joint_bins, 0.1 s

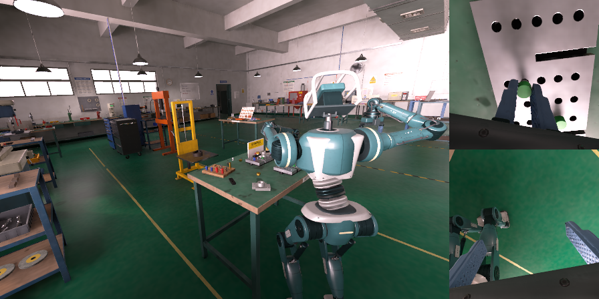R joints 40 102 -6 118 -64 115 -151, 269 -419 266, 0 0 -100, 0 -100 0, 110. L joints 102 0 -113 64 -68 75 -12, 521 -28 59, 0 0 -100, -94 -33 0, 19. Torso joints 325. Base. Camera -877 536 568, 96 -2 -27, -4 -100 -6

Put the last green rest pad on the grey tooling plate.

128 128 128 128 128 128 128 255 127 128 128 128 128 127 128 0 128 128 128 128
